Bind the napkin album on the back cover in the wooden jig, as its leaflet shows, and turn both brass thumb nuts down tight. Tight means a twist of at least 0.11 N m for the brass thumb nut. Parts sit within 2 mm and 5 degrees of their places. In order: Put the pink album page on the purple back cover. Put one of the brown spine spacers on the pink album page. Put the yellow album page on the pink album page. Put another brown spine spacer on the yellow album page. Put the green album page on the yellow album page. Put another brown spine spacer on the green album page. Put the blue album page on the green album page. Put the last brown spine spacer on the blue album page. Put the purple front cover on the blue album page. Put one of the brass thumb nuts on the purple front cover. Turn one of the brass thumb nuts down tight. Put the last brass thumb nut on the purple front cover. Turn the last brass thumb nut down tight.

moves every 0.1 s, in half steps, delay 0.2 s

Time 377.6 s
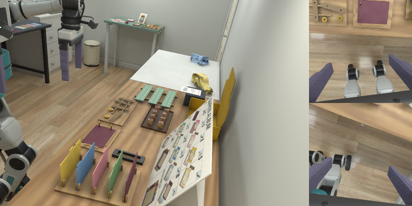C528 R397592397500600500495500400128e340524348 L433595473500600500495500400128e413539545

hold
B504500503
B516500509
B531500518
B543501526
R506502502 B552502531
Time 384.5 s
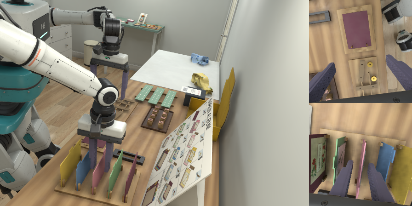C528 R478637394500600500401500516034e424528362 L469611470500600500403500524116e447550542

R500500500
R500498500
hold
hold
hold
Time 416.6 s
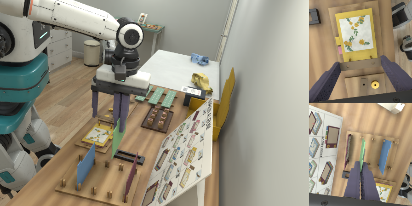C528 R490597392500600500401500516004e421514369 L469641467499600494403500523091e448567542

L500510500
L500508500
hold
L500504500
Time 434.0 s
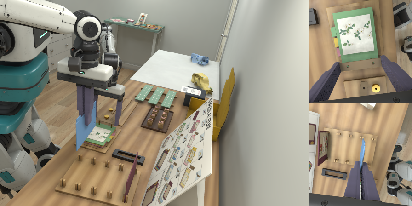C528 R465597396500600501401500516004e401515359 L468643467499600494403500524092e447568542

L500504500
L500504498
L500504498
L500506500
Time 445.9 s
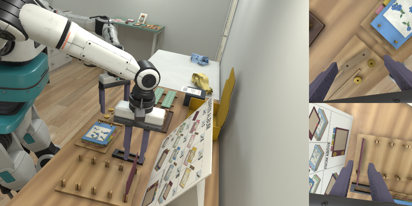C528 R503620389500600500401500516034e436525373 L475639489505600506428507431106e446562556

L506512507501468498500
L503518503501480498500
L503520503
L500514502500498500500
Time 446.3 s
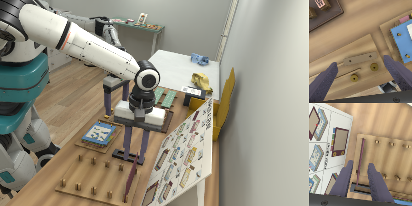C528 R503620389500600500401500516034e436524373 L477641492504600508452509413106e446564555

L500508502
hold
hold
hold
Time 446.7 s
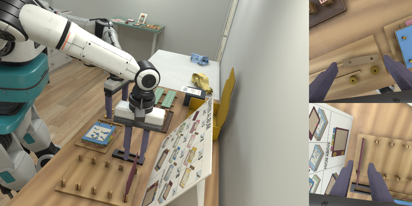C528 R503620389500600500401500516034e436524373 L477643492504600508454509412106e446565555

R500510500 L498506500500500500494
R498522500 L498512500500498500500
R498536500 L499520502
R500548500 L499524502498498500500
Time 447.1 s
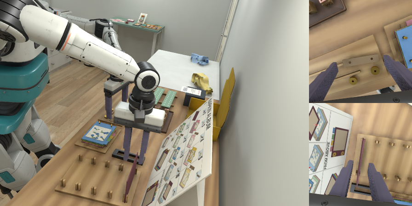C528 R503622389500600500401500516034e436525373 L477645492504600508454509412103e446566555

R500554500 L499522502
R500552500 L500518502
R500540500 L500512500
R500526500500500498466 L500508498500500500485
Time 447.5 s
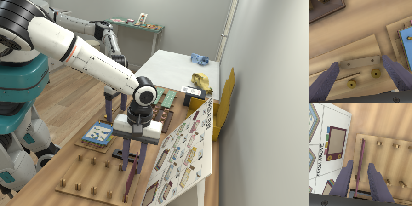C528 R503633389499600500401499516034e440530374 L477649493504600508455509411100e446569556

R500512502
hold
R500498500
hold
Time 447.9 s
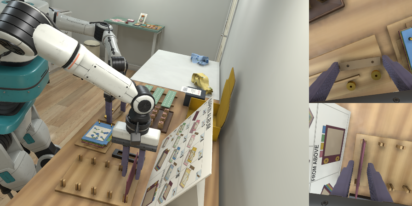C528 R503637390500600500401500516009e440531374 L477650492504600508455509411099e446569555

hold
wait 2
R500492500 L500486500500500500504
R500484500 L500470500500502500500e502476501
R499468502 L499448496500508500500
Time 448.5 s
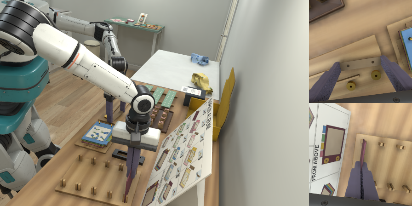C528 R503637390500600500401500516002e440531374 L477650492504600508455509411091e446569556

R498454500 L495436489500516502500
R500440500 L492450477499530502500
R500430500 L491474465497544503500
R498426500 L489488457495552503500
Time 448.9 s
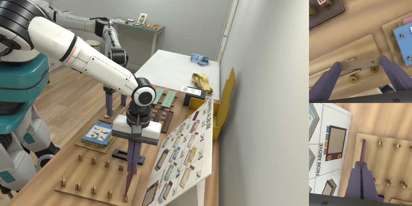C528 R503628390500600500401500516002e437526373 L477639491504600507447508416091e447562555

R498424500 L487494454495556503500
R500424500 L484498450495560503500
R502428501 L486500452495560503500e503500472
R500438502 L486500452495560503500e503502470
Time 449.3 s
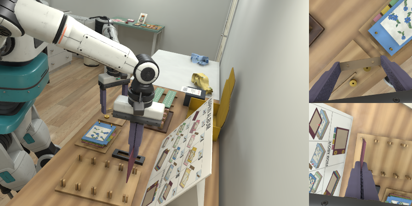C528 R502612390501600500401501516002e433520373 L474636481503600502417504444091e447563550

R499448502 L486500452495560503500e502502468
R500464502 L486500452495558503500
R500478500 L485498454495554503500
L486504462495546503500
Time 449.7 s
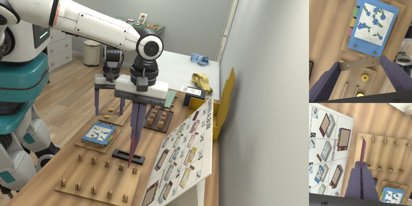C528 R503598390501600500401501516002e430516374 L470636470500600497401500488091e448563543

L491512471496536501500
R500500500 L494518483496524501500
L496520491498512500500
L499514496500504500500
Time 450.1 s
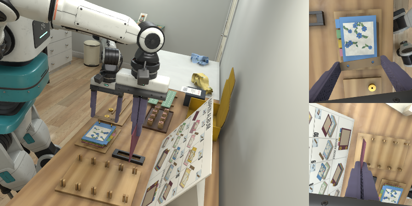C528 R502597390500600500401500516002e430516374 L468638463496600495402498520091e448566538

L500508498
hold
hold
hold
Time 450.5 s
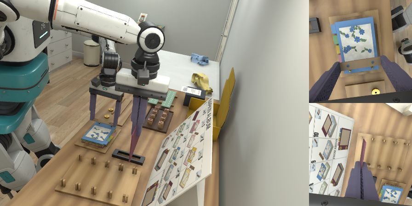C528 R502597390500600500401500516002e430516374 L467640462496600495403497523091e447567537

L503500512
L505502521
L505506521
L504508516
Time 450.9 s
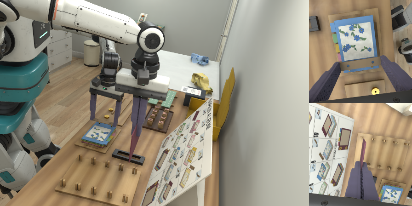C528 R502597390500600500401500516002e430516374 L468641464496600495403498523091e448567539

L503508512
L501508506
L500508502
L500506500
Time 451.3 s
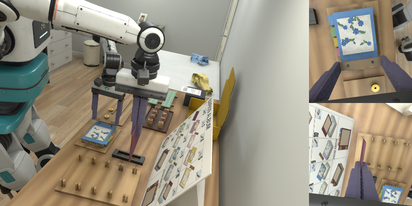C528 R502597390500600500401500516002e430516374 L468642467496600494403497523091e447568541

L500504500
L500504500
L500504500
L500506500
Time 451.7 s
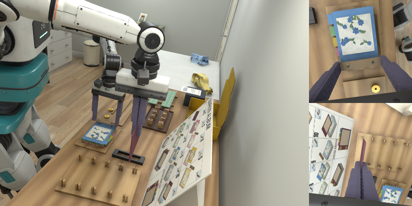C528 R502597390500600500401500516002e430516374 L469643467496600495403497523091e447569541

hold
hold
hold
L502502501502502508500
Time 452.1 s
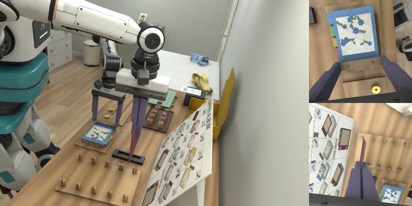C528 R502597390500600500401500516002e430516374 L469644467496600495403497523091e447569541

L502502501503502514500
L502506501
L503510503
L501512504499500496500
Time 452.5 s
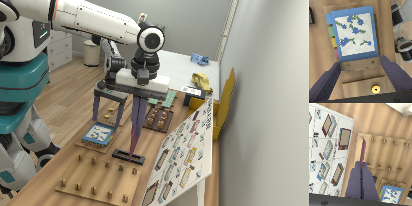C528 R502597390500600500401500516002e430516374 L469645467489599496403491524091e447570539

L501510504499500494500
L500506502499500494500e502492508
L500504502500500492500e502488508
L499502502506500492500e502490491
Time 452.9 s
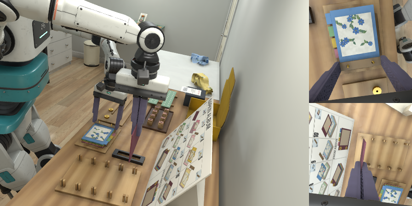C528 R502597390500600500401500516002e430516374 L469646467493600494403495524091e447570540

L499502502513500495520
L500500502
L500498500504500499500
L500498500
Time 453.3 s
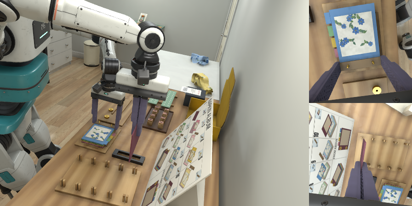C528 R502597390500600500401500516002e430516374 L469647467497600500403497524092e447568537

hold
hold
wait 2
R495502503503502503500 L500486500
R486504512504506509500 L500466498500500500504
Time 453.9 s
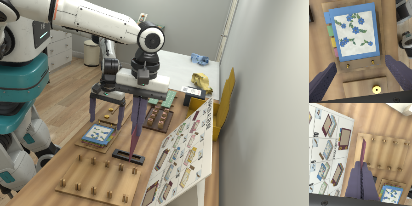C528 R502597390500600500401500516002e430516374 L469646467498600501403497524111e447568537

R471508524509512518500 L498438492497502497500
R457510535513516528500 L496416484496508491500
R442514547517520535500 L497406472491516480500
R426518560521524544500 L494402460485524471500
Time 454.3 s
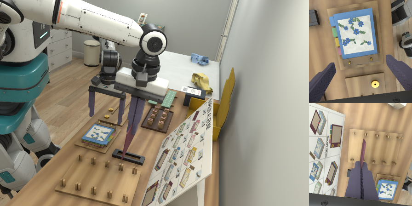C528 R496598395487599507404486524002e433518376 L468633465501600499404502527115e448561538

R416516568525530551500 L492398452481530464500e497438519
R413514573526532553500 L493396446480532460500e495440512
R416514570525530551500 L490398443480532460500e494452508
R427512563524528548500 L490408443481530464500e494462508
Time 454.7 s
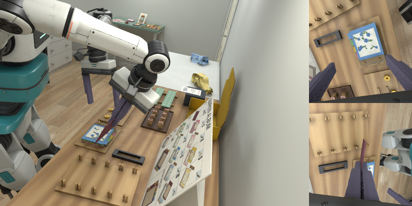C528 R479602410457585530423448537002e438523376 L467611455526595482416531544115e447549542

R441510554520524540500 L499440445482526469500
R455506542514518532500 L510476450486520477500
R472504528509512520500 L516504463493512487500
R483502516507508513500 L514518480
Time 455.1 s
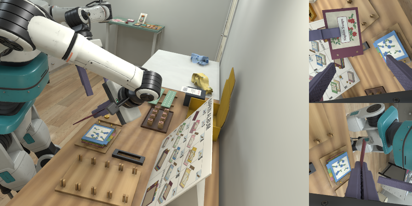C528 R465604422441563550450422539002e439530373 L467597443543583464436556553115e446544542

R491502506 L508514490
L503506497
hold
hold
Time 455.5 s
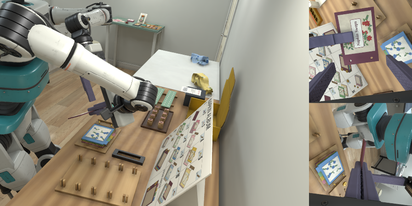C528 R463604424439558554456418538002e439532372 L469599440543582462438557554115e447546540

L503508497500500498500
L509516494
L512524491
L514528488
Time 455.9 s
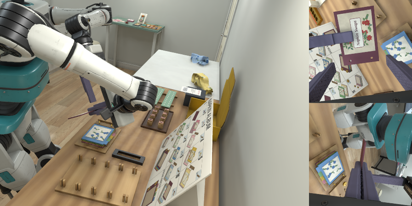C528 R463604424439558554456418538002e439532372 L469601439544581462439558554115e447547540

L512526489
L510518489500502500500
L505508495
L502502500
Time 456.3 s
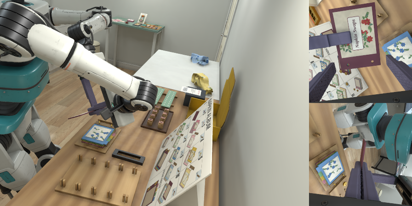C528 R463604424439558554456419538002e439532372 L472607437543581462439558554115e447550537

hold
L500500500500500500469
hold
L500498502
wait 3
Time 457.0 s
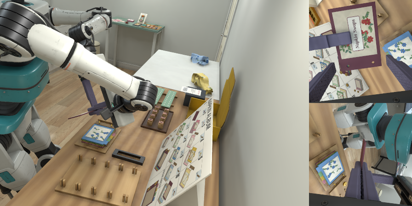C528 R463604424439558554456418538002e439532372 L472607437543581462439558554095e447550538

hold
hold
R500500500500500500532
L500500500500500500504
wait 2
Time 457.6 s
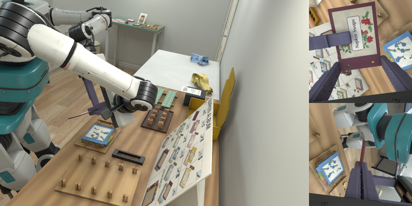C528 R463604424439558554456419538012e439532372 L472607437543582462439558554091e447550538

hold
hold
R503498497 L495504503500498500500
R507494494 L488512511500498502500
R516486488 L488522526504494507500
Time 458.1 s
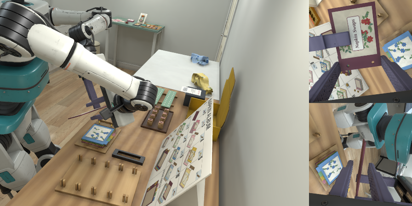C528 R463604424439558554456418538034e439532372 L472607437543582462439558554092e447550538

R526476479 L487532540506488517500
R521474468497498497500 L492540551511480526500
R506478457496494491500 L496544559515474535500
R480488451492490485500 L499542562516470539500
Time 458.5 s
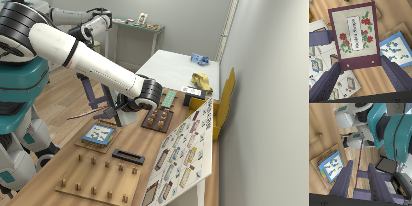C528 R467600420439558554456419538034e440531373 L470613444538586468431550552092e448553541

R449504451489488480500 L497542565516470539500e501514504
R432512457488486476500 L497544565515470537500e500516508
R426514461490484476500 L498550558514474533500e501526506
R434512465490486478500 L499558546511480528500e500530502
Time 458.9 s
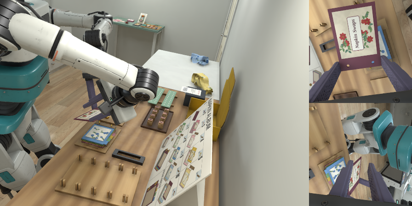C528 R460599410444569545443428539034e426527364 L469622458516598485410521537092e448557542

R446510472491488482500 L499566529507486519500e500536498
R460508479493492487500 L500562516504492509500e499536496
R475506483494494493500 L500546506e498524500
R487504489 L498530500
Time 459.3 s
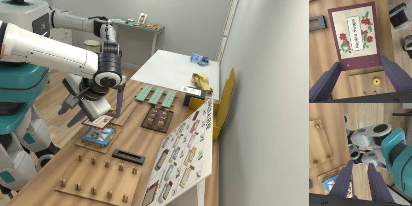C528 R447602403453581535428442538034e409530353 L469636466499600493403500525092e448564542

L500518500
L500512500
L500508498
L500504498
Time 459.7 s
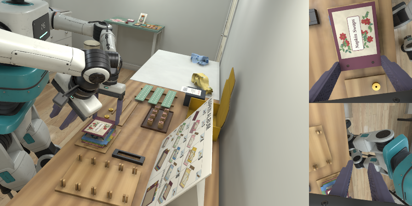C528 R444602401454582533426444537034e407531352 L469642467499600494403500525092e448567542

L500504500
L500504502
L500504502
L500504500
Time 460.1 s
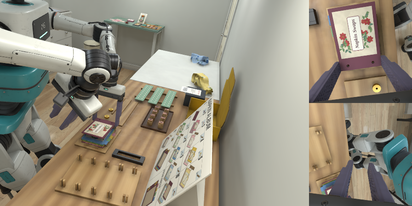C528 R444602401453582533426444537034e408531352 L469643467499600494403500525092e447568542

L500508500
L500508500
hold
hold
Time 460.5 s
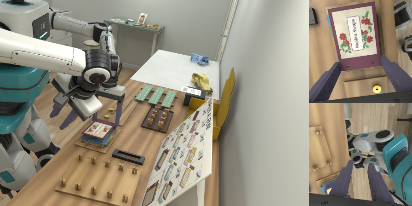C528 R444602401454582533426444537034e408531352 L469645467499600494403500525092e447568542

hold
L502500501501500506500
L502500501502500510500
L500504502
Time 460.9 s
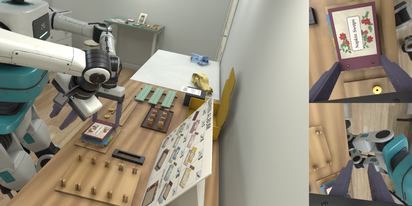C528 R444602401454582533426444537034e408531352 L469645467497600494403498525092e447569542

L500508502
hold
L502504501499500496500
L502504501499500494500
